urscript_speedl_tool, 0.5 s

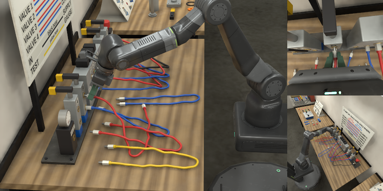R -240 897 1401, -45 89 5, 12 1 99, 13. Base. Camera 1025, -3 54 84, 100 5 0

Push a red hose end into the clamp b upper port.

speedl(in_tool([0.034, 0.001, 0.009, -0.01, 0.00, 0.01]), a=5)
rq_move(255)
set_base([-0.001, 0.000, 0.001])
